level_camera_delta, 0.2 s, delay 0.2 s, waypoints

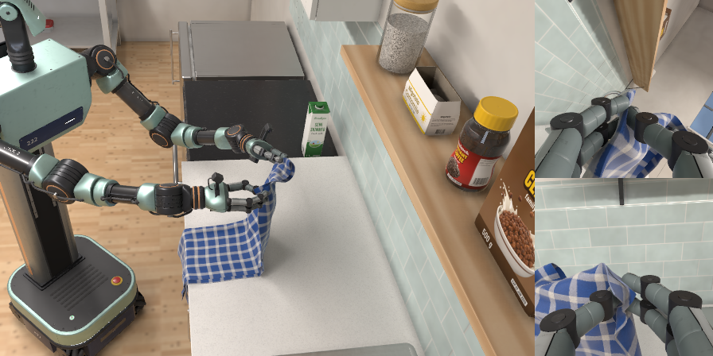R 70 966 971, 99 0 15, 15 0 -99, 0, tips 0 -7 146, 12 6 148, -12 5 147. L 125 989 1140, 53 -34 -78, -78 -55 -29, 0, tips 0 7 146, 12 -3 148, -12 -4 146. Camera 2194, 6 68 73, 100 -9 0

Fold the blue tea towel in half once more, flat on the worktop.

R500498500500500500500t500518490i500484493m500485493 L501498500500500500500t500482491i500515492m500511494
